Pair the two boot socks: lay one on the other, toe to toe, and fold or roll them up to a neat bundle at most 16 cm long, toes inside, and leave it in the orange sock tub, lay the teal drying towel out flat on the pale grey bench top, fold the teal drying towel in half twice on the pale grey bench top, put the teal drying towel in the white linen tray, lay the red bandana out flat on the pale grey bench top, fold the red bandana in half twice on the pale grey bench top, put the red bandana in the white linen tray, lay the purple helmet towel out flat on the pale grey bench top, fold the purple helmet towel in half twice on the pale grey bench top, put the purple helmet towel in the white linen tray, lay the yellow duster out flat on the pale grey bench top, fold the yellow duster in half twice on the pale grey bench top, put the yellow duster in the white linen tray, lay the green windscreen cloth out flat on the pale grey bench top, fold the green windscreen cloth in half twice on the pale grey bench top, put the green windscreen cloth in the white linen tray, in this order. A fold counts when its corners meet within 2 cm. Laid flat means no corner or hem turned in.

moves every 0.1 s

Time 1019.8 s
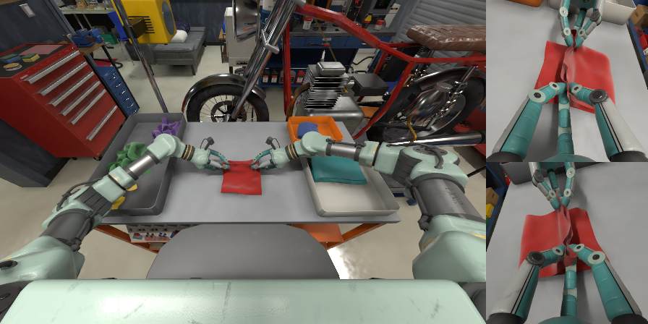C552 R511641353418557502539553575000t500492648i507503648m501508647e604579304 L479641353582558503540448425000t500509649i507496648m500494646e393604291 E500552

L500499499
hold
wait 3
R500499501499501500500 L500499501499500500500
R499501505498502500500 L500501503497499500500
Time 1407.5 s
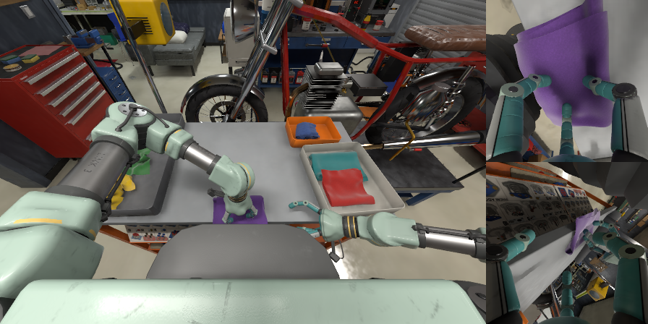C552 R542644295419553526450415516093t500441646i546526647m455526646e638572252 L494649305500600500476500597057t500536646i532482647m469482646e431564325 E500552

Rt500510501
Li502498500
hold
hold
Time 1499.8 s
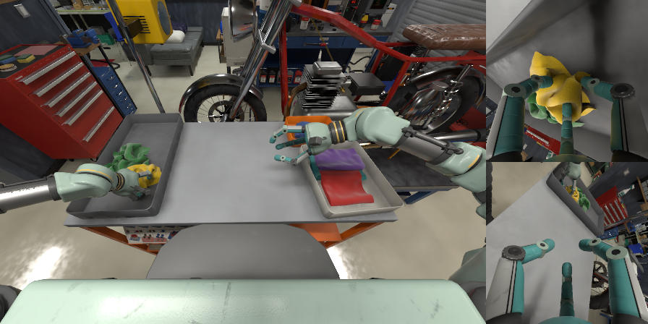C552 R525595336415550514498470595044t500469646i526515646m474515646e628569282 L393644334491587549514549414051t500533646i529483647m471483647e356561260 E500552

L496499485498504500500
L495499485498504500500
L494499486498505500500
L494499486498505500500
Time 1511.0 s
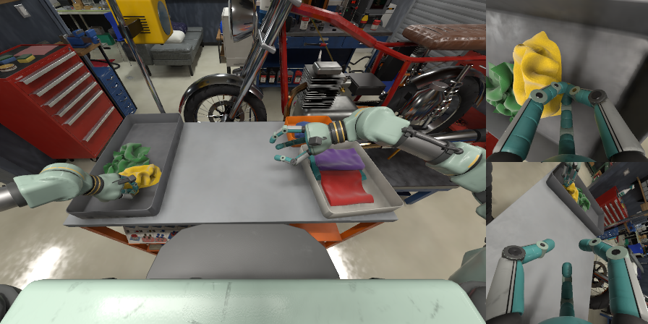C552 R525595337415550514498470595044t500469646i526515646m474515646e628569282 L391642326510591539571521433000t500504646i507498648m493495649e353557248 E500552

L501488503
L501490502
L500493501
hold
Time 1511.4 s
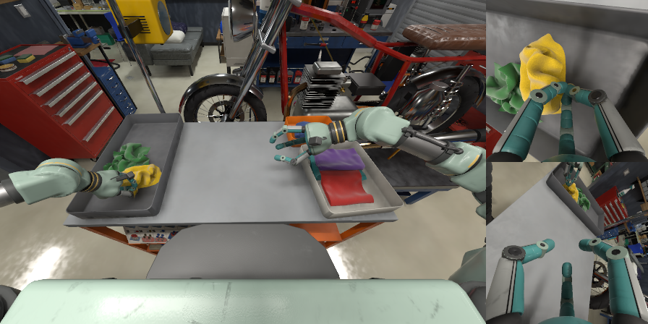C552 R525595337415550514498470595044t500469646i526515646m474515646e628569282 L391639327510591539571521433000t500504646i507498648m493495649e353557247 E500552

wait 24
Li485506492
hold
hold
hold
hold
hold
L501500498498501501500
L501502497495501502500
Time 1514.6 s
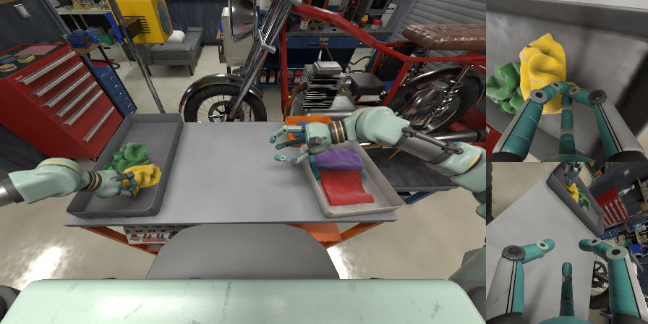C552 R525595337415550514498470595044t500469646i526515646m474515646e628569282 L390639326510592539571521433000t500504646i508498649m493496648e353557247 E500552

L501505496492502503500
L500508495489502504500
L499509494488502504500
L499510493487503504500
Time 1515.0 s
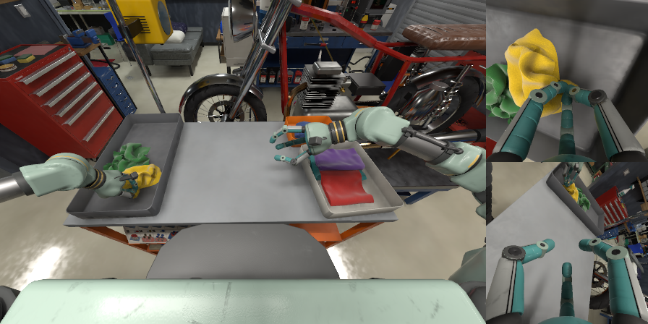C552 R525595337415550514498470595044t500469646i526515646m474515646e628569282 L390642325507596527569515429000t500504646i508498649m493496648e353557252 E500552

L498510492487503504500
L499510492487503504500
L499508492489502504500
L500506494491502503500
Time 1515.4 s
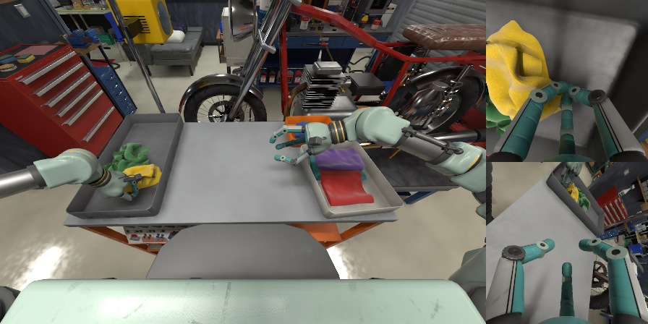C552 R525595336415550514498470595044t500469646i526515646m474515646e628569282 L390646322503599514566508425000t500504646i508498649m493496648e355559258 E500552

hold
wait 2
L500499498
hold
hold
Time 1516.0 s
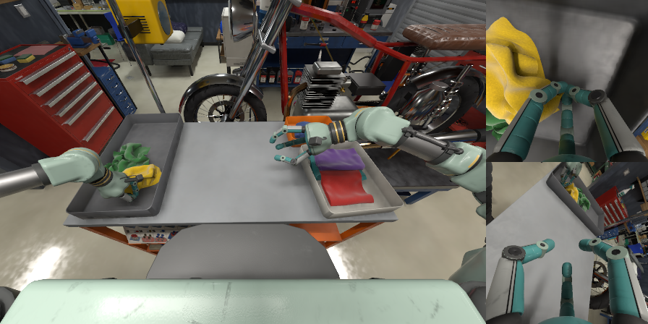C552 R525595336415550514498470595044t500469646i526515646m474515646e628569282 L389646321502599510565506424000t500504646i508498649m493496648e355559260 E500552

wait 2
L501496499498500501500t500496498i487505493m510506494
L501494499496500501500t500508500i499498496m499499497
L501491500496500501500t500521501i515489498m483490499
L501490500496500501500t500530501i523484498m476486499
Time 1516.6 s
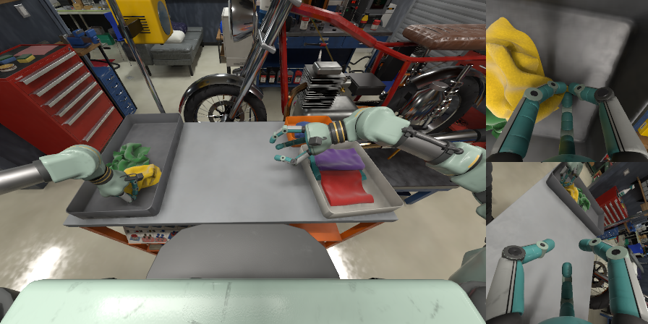C552 R525595336415550514498470595044t500469646i526515646m474515646e628569282 L389645321502600507565504424015t500516646i513493646m487492647e356559261 E500552

L501488500497500501500t500525501i523485500m477487500
L501487499496500501500i514491500m487492500
L501487499496500501500
L500488499
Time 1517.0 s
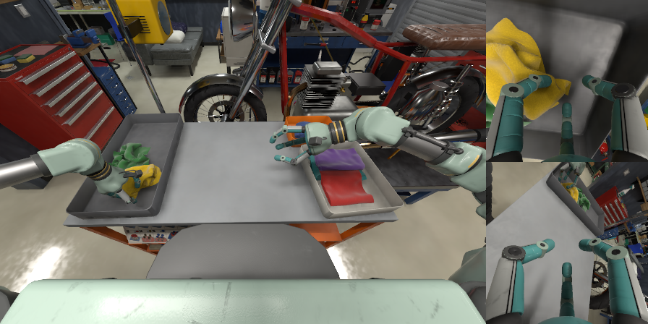C552 R525595336415550514498470595044t500469646i526515646m474515646e628569282 L389641321501600503565502424056t500536647i531482647m469482647e356558262 E500552

L500489500497500501500
L500491500
hold
hold
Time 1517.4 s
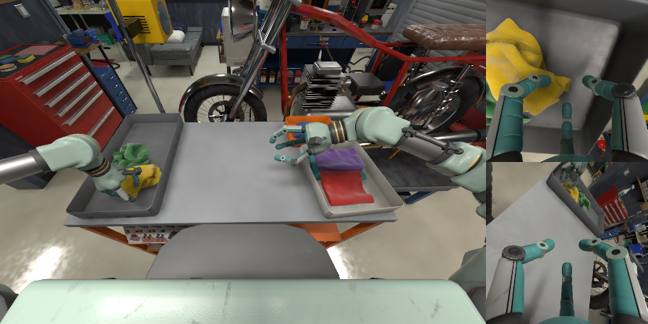C552 R525595336415550514498470595044t500469646i526515646m474515646e628569282 L389639321500600500565500424056t500536647i532482647m469482647e356557263 E500552

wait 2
L498500499500501500500t500498500i499501500m502501500
L496502500500502500500t500494498i493504498m507504498
L492505500500504500500t500496500i497502500m503502500
L490508499500505500500t500496499i495503499m505503499
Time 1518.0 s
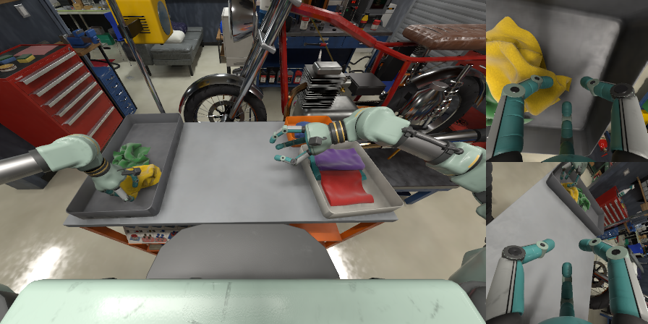C552 R525595336415550514498470595044t500469646i526515646m474515646e628569282 L388640322500600500564500423047t500532646i528484646m473484646e356558263 E500552

L490511499500506500500t500491498i490506497m510506497
L493512500500506500500t500501500i500500501m499500500
L496513501t500503501
L499514502
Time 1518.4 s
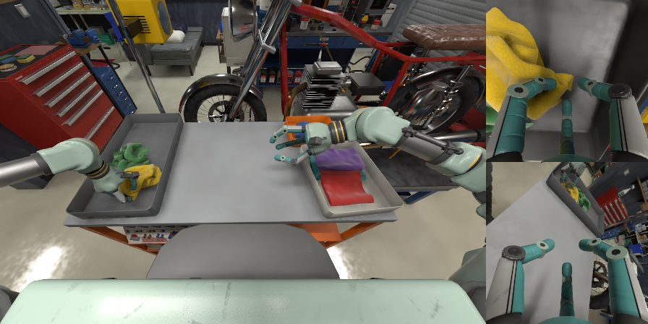C552 R525595336415550514498470595044t500469646i526515646m474515646e628569282 L385644322500600500559500419042t500530646i525485646m475486645e356559263 E500552

L500512501m497498501
L501509500
L501505499
hold
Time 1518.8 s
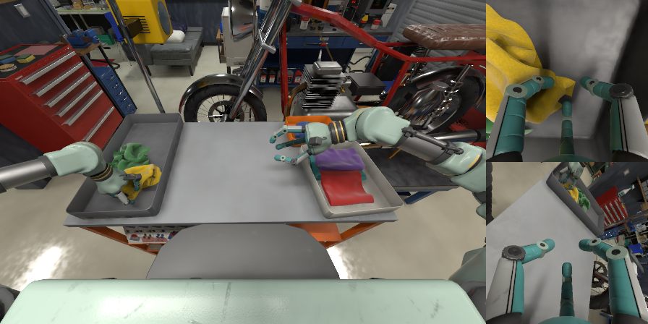C552 R525595336415550514498470595044t500469646i526515646m474515646e628569282 L385648322500600500558500419047t500532647i527484647m473484646e357560264 E500552

hold
Li501500500
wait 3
Lt500495500i496502500m504502500
hold
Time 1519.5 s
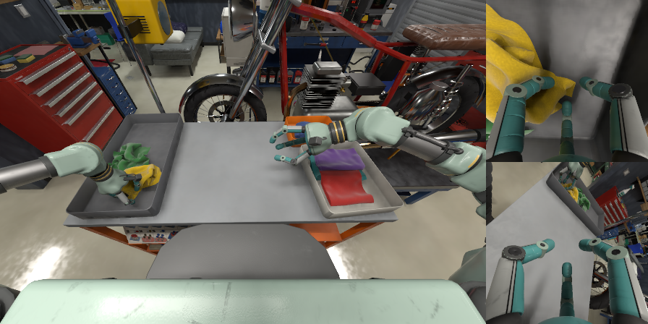C552 R525595336415550514498470595044t500469646i526515646m474515646e628569282 L385648323500600500558500419044t500530647i526485646m474485646e357560264 E500552

Lt500495500m504502500
Lt500495500i497502500m504502500
Lt500495500i497502500m504502500
Lt500495500i497502501m504502500
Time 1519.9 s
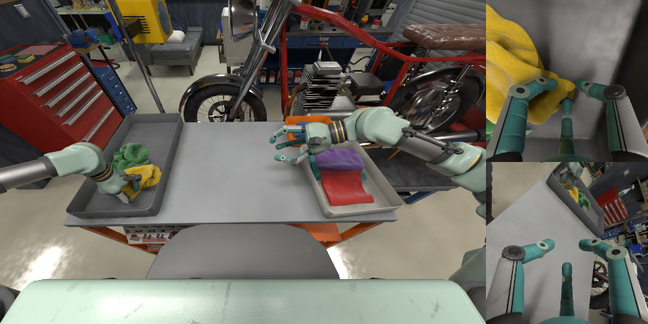C552 R525595336415550514498470595044t500469646i526515646m474515646e628569282 L385648322500600500558500419033t500523647i522487646m479487646e357560264 E500552

Lt500495500i497502501m504503500
Lt500495500i497502500m504503500
Lt500495500i496502500m504503500
Lt500495500i496502500m504502500
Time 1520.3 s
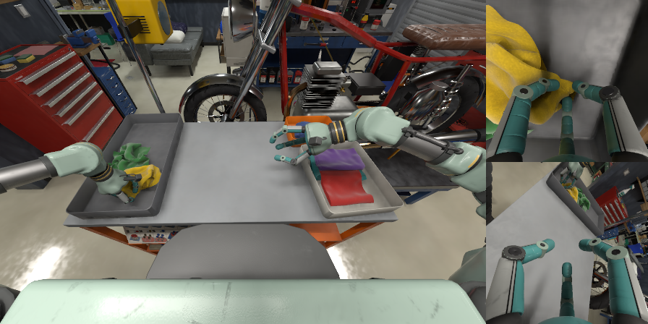C552 R525595336415550514498470595044t500469646i526515646m474515646e628569282 L385648322500600500558500419023t500517647i519489646m483490647e357560264 E500552

Lt500495500i496502500m504502500
Lt500495500i496502500m505502500
Lt500495500i496502500m505503500
Lt500495500m505503500
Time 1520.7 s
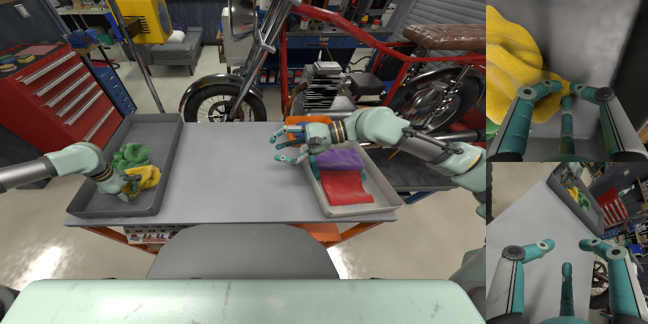C552 R525595336415550514498470595044t500469646i526515646m474515646e628569282 L385648322500600500558500419015t500513647i515491646m486492648e357560264 E500552

Lt500494499i496502500m506504499
Lt500494499i496502500m506504499
Lt500493499i496503500m503502499
Lt500499499i496503500
Li498502500
Lt500490495i491506495m513508493
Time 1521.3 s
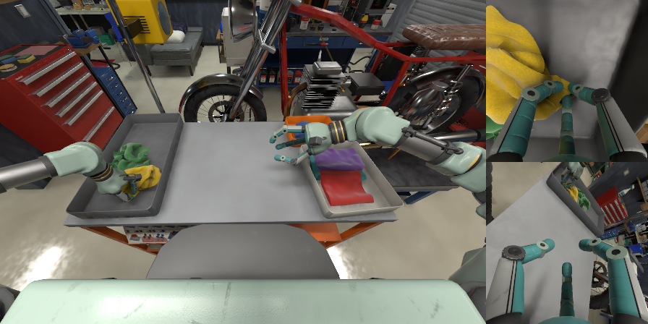C552 R525595337415550514498470595044t500469646i526515646m474515646e628569282 L385647323500600500558500419011t500511648i512492647m487493648e357560265 E500552

Lt500482491i482511488m522513486
Lt500477487i476515482m528516480
Lm526515481
Li479516484
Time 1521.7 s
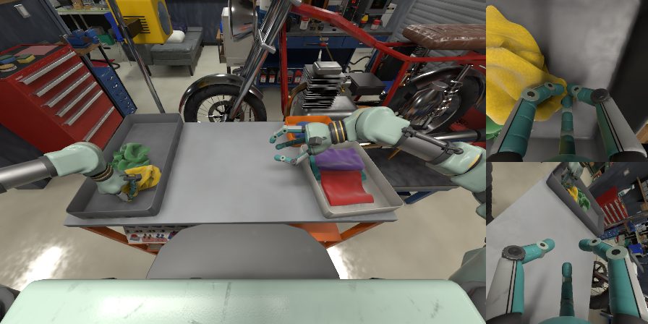C552 R525595336415550514498470595044t500469646i526515646m474515646e628569282 L385648323500600500558500419005t500508647i509491645m489495647e357560264 E500552

Li480516485
hold
Li483515487
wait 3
L500497498
L500495498
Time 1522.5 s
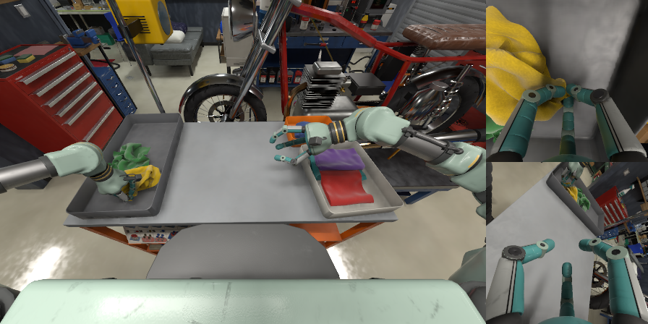C552 R525595336415550514498470595044t500469646i526515646m474515646e628569282 L385648322500600500558500419004t500507646i505491644m488496647e357560264 E500552

L500491499
L501488500
L501486501
L501486502
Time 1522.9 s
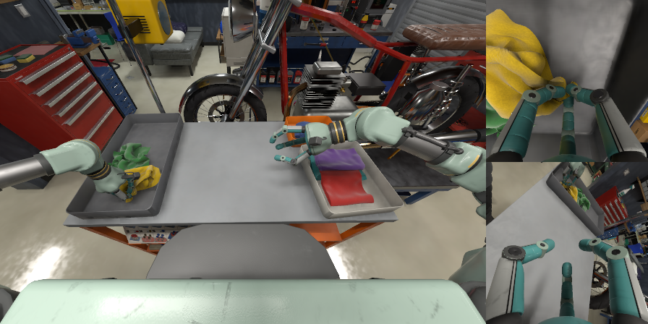C552 R525595336415550514498470595044t500469646i526515646m474515646e628569282 L385644322500600500558500419003t500506646i504491644m488496647e356559264 E500552

L501487503
L501487503
L500487503
L500487503
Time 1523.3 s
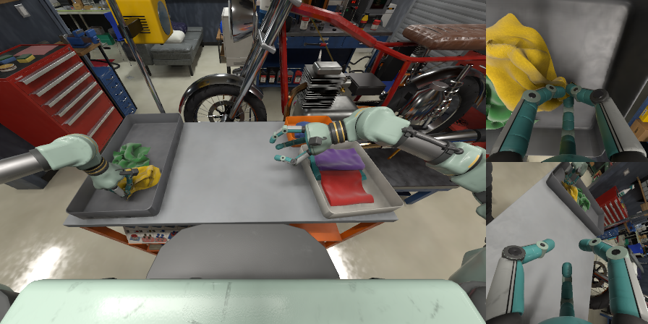C552 R525595336415550514498470595044t500469646i526515646m474515646e628569282 L385641324500600500558500419003t500506646i504491644m488496647e356558264 E500552

L499488505
L500488505
L500490505
L501492504
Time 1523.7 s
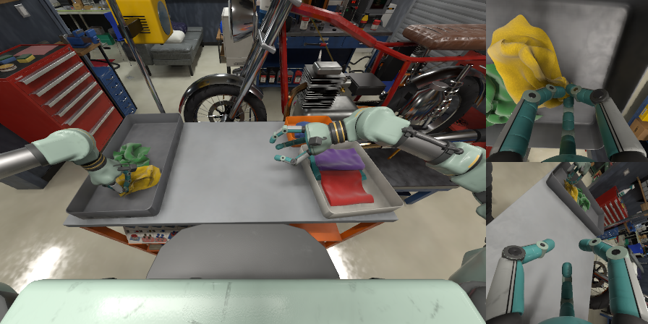C552 R525595336415550514498470595044t500469646i526515646m474515646e628569282 L385637326500600500558500419003t500506646i504491644m488496647e357557264 E500552

hold
hold
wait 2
Lt500498499i499507501m508501497
hold
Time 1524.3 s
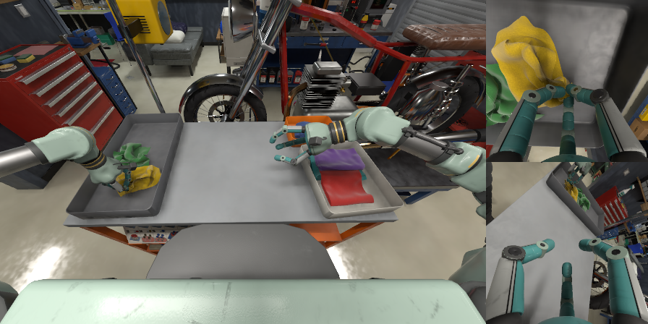C552 R525595336415550514498470595044t500469646i526515646m474515646e628569282 L385637326500600500558500419004t500507646i505491644m488496648e357557265 E500552

Li499507500
Lt500496498
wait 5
L500492501501501501500
L499484504502502501500
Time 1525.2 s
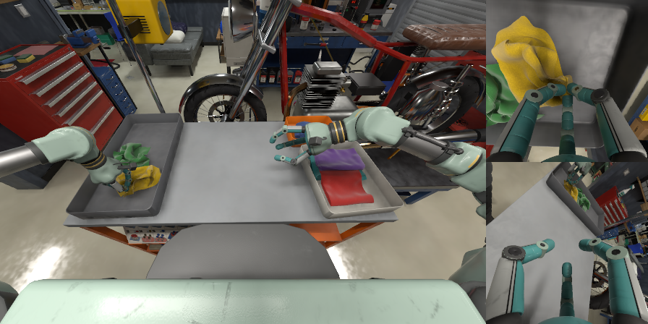C552 R525595336415550514498470595044t500469646i526515646m474515646e628569282 L385637326500600500558500419003t500509647i506493646m490495647e357557265 E500552

L498473508504502501500e499490500
L497467509505503501500
L497462510506503501500
L498460510506504501500
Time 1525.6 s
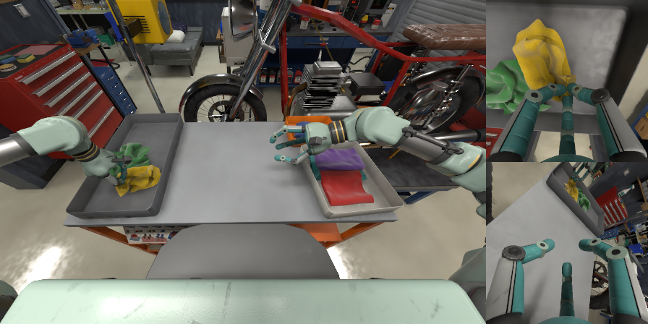C552 R525595336415550514498470595044t500469646i526515646m474515646e628569282 L384627329499600505556505417003t500509647i506493646m490495647e356554264 E500552

L497459511506504502500
L498458511506504502500
L498458510506504502500
L498458508506504502500
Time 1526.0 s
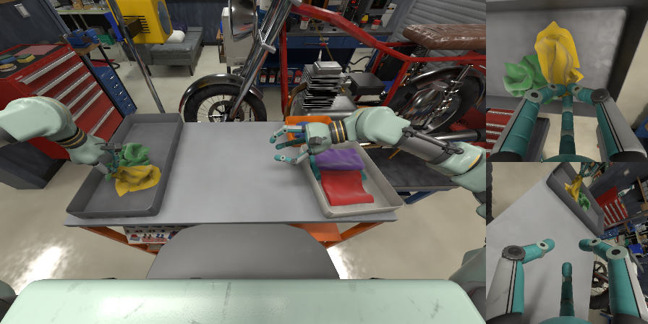C552 R525595336415550514498470595044t500469646i526515646m474515646e628569282 L383614334497599512552512415003t500509647i506493646m490495647e356551262 E500552

L498458507506505502500
L499458507507506503500
L499457507507506503500
L500457507507506503500
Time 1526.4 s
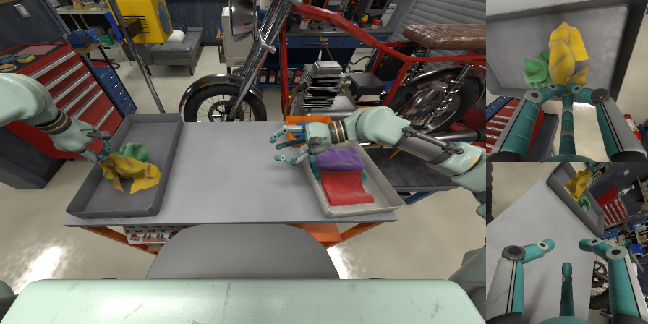C552 R525595336415550514498470595044t500469646i526515646m474515646e628569282 L383603336496598519547518414003t500509647i506493646m490495647e355548261 E500552

L500457507507506503500
L501458507507506503500
L502459506507506503500
L502460505507506503500
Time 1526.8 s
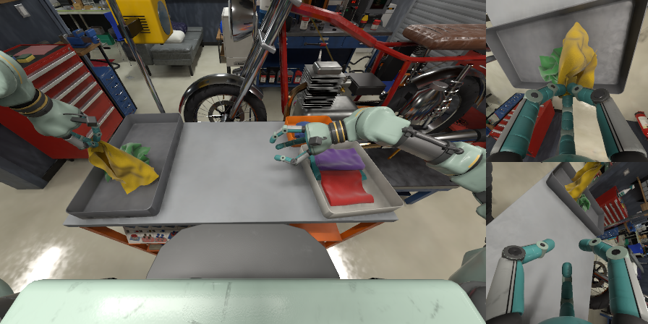C552 R525595336415550514498470595044t500469646i526515646m474515646e628569282 L382588339494596528539528412003t500509647i506493646m490495647e356545261 E500552

L502465503506505503500
L502472501505504502500
L502482500
hold
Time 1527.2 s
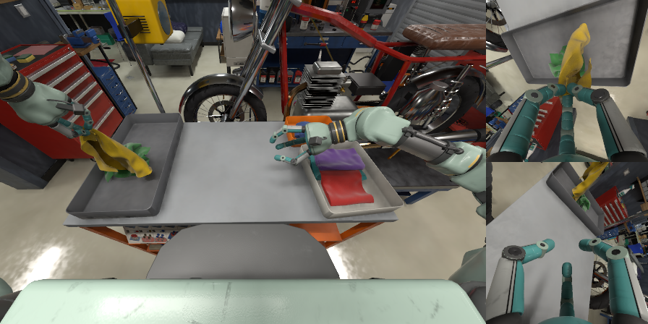C552 R525595336415550514498470595044t500469646i526515646m474515646e628569282 L383578341494594534534534412003t500509647i506493646m490495647e356543261 E500552

hold
hold
hold
hold
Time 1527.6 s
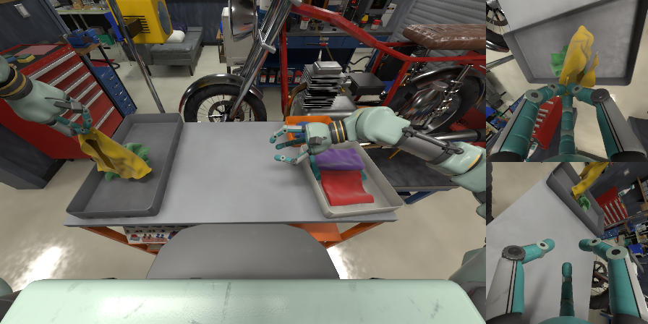C552 R525595336415550514498470595044t500469646i526515646m474515646e628569282 L383577341493594534534534412003t500509647i506493646m490495647e356543261 E500552

hold
hold
hold
hold
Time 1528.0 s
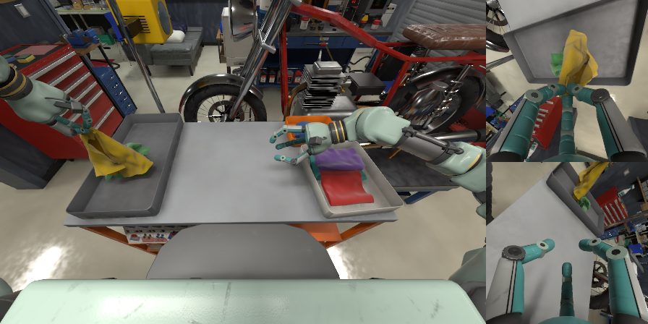C552 R525595336415550514498470595044t500469646i526515646m474515646e628569282 L383577341493594534534534412003t500509647i506493646m490495647e356543261 E500552

hold
hold
hold
hold
